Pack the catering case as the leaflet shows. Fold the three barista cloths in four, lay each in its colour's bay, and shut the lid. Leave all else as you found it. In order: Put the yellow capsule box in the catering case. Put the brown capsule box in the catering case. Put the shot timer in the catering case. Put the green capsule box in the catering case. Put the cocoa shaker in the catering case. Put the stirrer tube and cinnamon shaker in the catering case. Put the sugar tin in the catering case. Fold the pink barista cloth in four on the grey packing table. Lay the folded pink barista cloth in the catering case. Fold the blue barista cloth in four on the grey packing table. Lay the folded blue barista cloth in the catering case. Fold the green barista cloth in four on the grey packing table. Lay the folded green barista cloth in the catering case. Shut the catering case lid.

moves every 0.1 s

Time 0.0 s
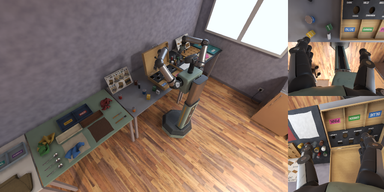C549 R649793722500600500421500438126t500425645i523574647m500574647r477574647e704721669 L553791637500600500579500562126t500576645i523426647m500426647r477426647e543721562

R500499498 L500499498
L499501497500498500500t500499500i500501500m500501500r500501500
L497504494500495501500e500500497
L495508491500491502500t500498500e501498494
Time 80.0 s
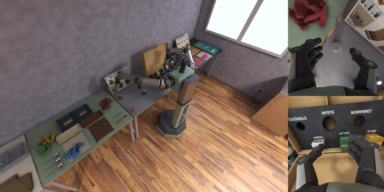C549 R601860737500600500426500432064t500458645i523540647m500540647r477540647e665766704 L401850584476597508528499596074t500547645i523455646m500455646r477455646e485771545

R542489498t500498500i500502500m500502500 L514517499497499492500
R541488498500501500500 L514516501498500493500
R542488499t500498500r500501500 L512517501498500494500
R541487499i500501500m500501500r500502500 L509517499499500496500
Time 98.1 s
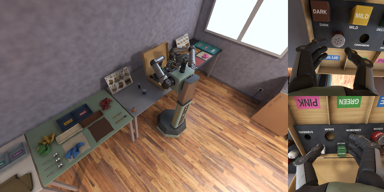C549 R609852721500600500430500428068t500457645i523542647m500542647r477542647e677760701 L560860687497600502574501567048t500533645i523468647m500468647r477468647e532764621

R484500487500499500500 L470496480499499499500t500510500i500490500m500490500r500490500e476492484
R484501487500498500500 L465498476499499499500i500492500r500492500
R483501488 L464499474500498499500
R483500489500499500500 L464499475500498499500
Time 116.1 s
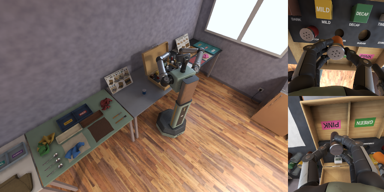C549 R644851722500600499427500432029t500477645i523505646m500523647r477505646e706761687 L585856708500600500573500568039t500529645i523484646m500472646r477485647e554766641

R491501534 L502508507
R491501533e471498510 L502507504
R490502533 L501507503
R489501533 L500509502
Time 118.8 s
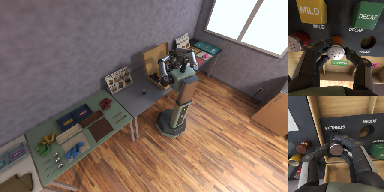C549 R634869755499600498426498433029t500477645i523505646m500523647r477505647e676772697 L586872712498600499574502568039t500529645i523484646m500472646r477485647e561777645

R501500499498499503500 L502502497499500502500
R501500499499500502500 L500501497499500502500
R500499499499500501500 L500500498
R499499499499500501500 L500499498
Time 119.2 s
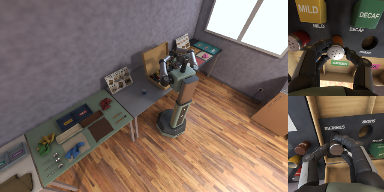C549 R635869756496600496427494432029t500477645i523505646m500523647r477505646e676773698 L586873712496600497574504568039t500529645i523484646m500472646r477485647e565778645

hold
R500498498
hold
hold
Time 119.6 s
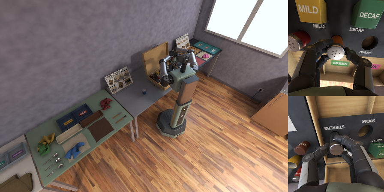C549 R635869756495600496426494433029t500477645i523505646m500523647r477505646e676773698 L586873712496600497574504568039t500529645i523484646m500472646r477485647e565778645

hold
hold
L500499497
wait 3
L499500497
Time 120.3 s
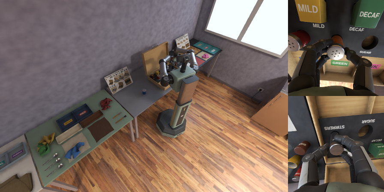C549 R635869756495600496426494433029t500477645i523505646m500523647r477505646e676773698 L586873712496600497574504568039t500529645i523484646m500472646r477485647e565778645

L498501497
L499503497
L499504498
L499505498
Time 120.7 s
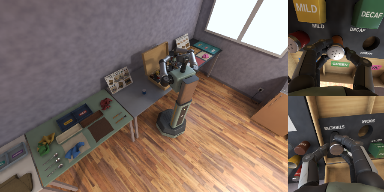C549 R635869756495600496426494433029t500477645i523505646m500523647r477505646e676773698 L586875712496600497574504568039t500529645i523484646m500472646r477485647e565779645

L499505498
L500505497
L500505497
L500506497
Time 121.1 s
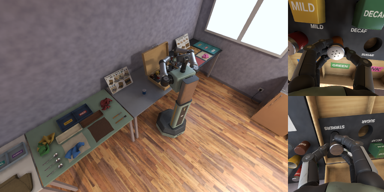C549 R635869756495600496426494433029t500477645i523505646m500523647r477505646e676773698 L586878711496600497574505568039t500529645i523484646m500472646r477485647e565781645

L500505498
L500504498
L499504497
hold
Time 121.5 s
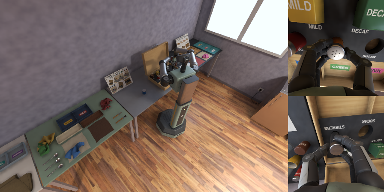C549 R635869756495600496426494433029t500477645i523505646m500523647r477505646e676773698 L586880711496600497574504568039t500529645i523484646m500472646r477485647e566783645

L499500498
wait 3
L499499498t500494498i500501500m500504499r500503499
Lt500501500i500501500m500501500r500501500
Li500499500m500499500r500499500
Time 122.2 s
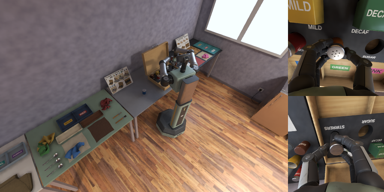C549 R635869756495600496426494433029t500477645i523505646m500523647r477505646e676773698 L586881712496600497574504568040t500529645i523484647m500472646r477485647e566783645

hold
Lt500501500i500498500m500499500r500498500
Li500498500m500498500r500498500
Lt500505500i500494500m500495500r500494500
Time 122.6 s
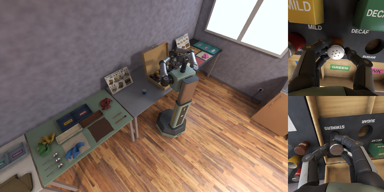C549 R635869756495600496426494433029t500477645i523505646m500523647r477505646e676773698 L586881712496600497574504568043t500531645i523482647m500471647r477483647e566783645

Lt500508500i500486499m500492500r500487499
Lt500511500i500481499m500489500r500483499
Lt500508500i500485500m500492500r500484499
Lt500504500m500496500r500490500
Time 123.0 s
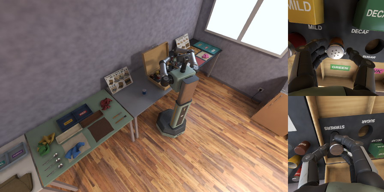C549 R635869756495600496426494433029t500477645i523505646m500523647r477505646e676773698 L586880712496600497574504568061t500540645i523466646m500461647r477468647e566783645

Lm500500499
Lt500499500i500499500m500502500
Lt500498500m500503500
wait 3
R499500497
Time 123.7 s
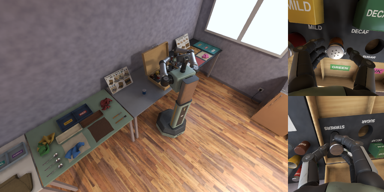C549 R635869756495600496426494433029t500477645i523505646m500523647r477505646e676773698 L586880712496600497574504568058t500539645i523463647m500463647r477463647e566783645

R499502497
R499503497
R500504498
R500506498
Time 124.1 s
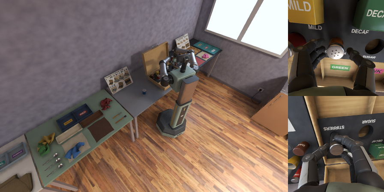C549 R634871755495600496427494432029t500477645i523505646m500523647r477505646e676774698 L586880712496600497574504568058t500539645i523463647m500463647r477463647e566783645

R500506499
R500505499
R500505498
R500505497
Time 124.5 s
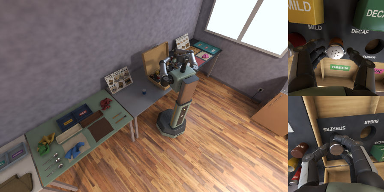C549 R634874756495600496426494433029t500477645i523505646m500523647r477505646e676776698 L586880712496600497574504568058t500539645i523463647m500463647r477463647e566783645

R499504497
R499504498
R500504498
R500502498
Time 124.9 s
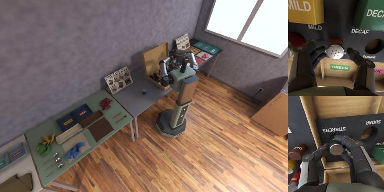C549 R634877755495600496427494432029t500477645i523505646m500523646r477505646e676778698 L586880712496600497574504568058t500539645i523463647m500463647r477463647e566783645

R500501498
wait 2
Rt500507499i500500499m500492498
Rt500502499i500500499m500497499
Rt500499500i500501500m500501500r500501500
hold
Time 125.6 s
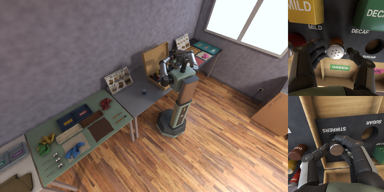C549 R634877755495600496427494432031t500476645i523505645m500524646r477506646e676778698 L586880712496600497574504568058t500539645i523463647m500463647r477463647e566783645

Rt500499500i500501501r500502500
Rt500499500i500502500m500501500
Rt500497500i500504500m500503500r500504500
Rt500492500i500511500m500507500r500511500
Rt500489500i500520500m500510500r500516500
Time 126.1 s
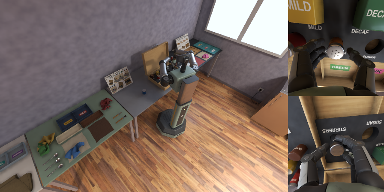C549 R634877755495600496427494432037t500473645i523509646m500527647r477510646e676778698 L586880712496600497574504568058t500539645i523463647m500463647r477463647e566783645

Rt500488500i500528500m500511500r500525500
Rt500492500i500520500m500507500
Rt500497500i500510500m500503500r500512500
Rm500499500r500503500
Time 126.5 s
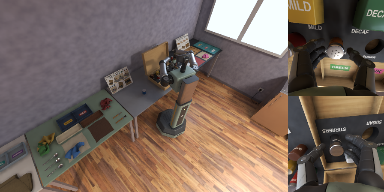C549 R634877755495600496426494433056t500463645i523533646m500536647r477532646e676778698 L586880712496600497574504568058t500539645i523463647m500463647r477463647e566783645

Rt500502500i500499501m500498500
Rt500503500m500497500
Rt500503500m500497500
Rm500497500
R500498499i500498500m500499500r500499501 L499498497t500501500i500499500m500499500r500499500
R500495499t500504500i500495500m500496500r500496501 L499491497
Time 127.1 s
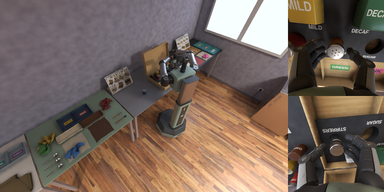C549 R634877756495600496426494433050t500466645i523532647m500533647r477532647e676778698 L586880711496600497574505568059t500539645i523463647m500463647r477463647e566783645

R500491498501500499500t500508500i500491500m500493500r500492500 L498481497501500499500i500498500m500498500r500498500
R499487498t500511500i500489500m500490500r500489500 L498469496502500498500t500502500i500498500m500498500r500497500
R499484498501500499500t500501500i500499500m500499500r500499500 L496463494502500498500r500498500
R499483498501500499500t500505499i500497499m500497499r500497499 L492466490501500498500t500503500i500498500m500497500r500497500
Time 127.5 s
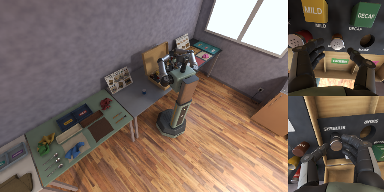C549 R634871756497600497426496432036t500472645i523524647m500526647r477524647e676775698 L585867710499600500574501568062t500540645i523461647m500461646r477461647e559774644

R500483498501500498500t500499500i500503500m500501500r500502500 L486476485500500498500t500502500m500498500r500499500
R499484498501500498500m500499500r500501500 L480487478500499499500t500502500i500498500m500498500r500498500
R498483498t500498500i500504500m500501500r500503500 L476494471
R499483498501500499500t500495500i500506500m500505500r500506500 L473498468500499499500t500502500i500498500m500498500r500498500
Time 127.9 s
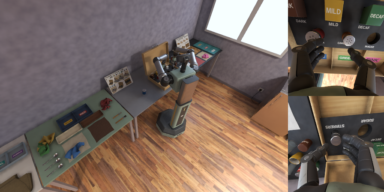C549 R634864756499600498426498432037t500472645i523526647m500526646r477526647e676771697 L576862700500600501573500568065t500542645i523459646m500460646r477459647e543767639

R501484497502501499500t500498500i500502500m500501500r500502500 L471499468500498499500
R501485495502503499500t500496500i500504500m500504500r500504500 L470499468
R500486493503505498500t500498500i500501500m500501500r500502500 L471498467500499500500t500502500i500499500m500499500r500498500
R500487490504510498500t500495500i500505500m500505500r500505500 L471499467i500499500m500499500
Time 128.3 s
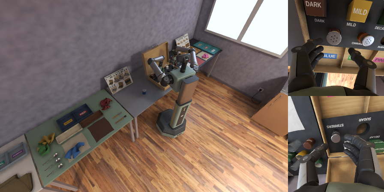C549 R634858754501600503422502437044t500469645i523530647m500530647r477530647e679767696 L564862686500600501572499570068t500544645i523458646m500458646r477458647e525764630

R500488488505514498500t500498500i500501500m500501500r500502500 L471500467499498500500i500498500m500498500
R500489487505515499500t500495500i500504500m500504500r500504500 L471500466
R500489487505515499500t500498500i500502500m500501500r500501500 L470500464t500501500r500499500
R500490487505515498500t500495500i500505500m500505500r500505500e504493497 L470499466500499500500
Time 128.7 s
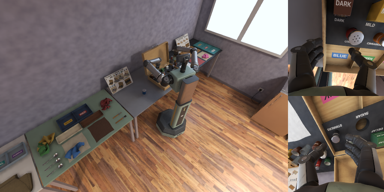C549 R635854749504599510410508457050t500465645i523533647m500533646r477533646e685765695 L551862672500600501570499571070t500544645i523457646m500457646r477457647e510764619

R500490487506516498500t500499500i500502500m500502500r500501500e500488497 L470498468500498500500t500502500i500499500m500499500r500498500
R500490487506516498500t500496500i500504500m500505500r500505500e499489497 L471498469499498500500r500499500
R500490488505515498500t500498500i500501500m500502500r500501500e497489497 L472499469i500498500m500499500r500499500
R500490487505515498500t500495500i500505500m500505500r500505500e495487496 L472499469500499501500m500499500r500499500
